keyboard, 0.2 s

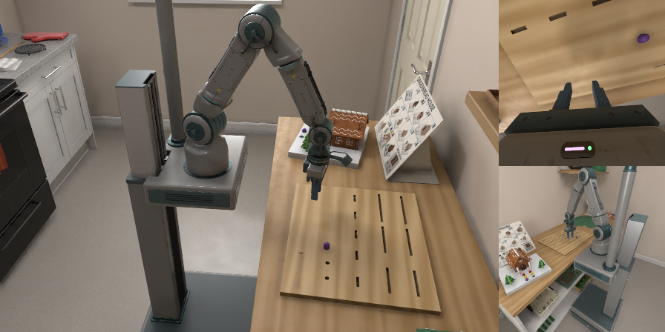R 205 875 1181, 0 100 0, -34 1 -94, 38. Base. Camera 984, -1 55 84, 100 1 0

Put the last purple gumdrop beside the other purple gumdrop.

> d4 f3 s42
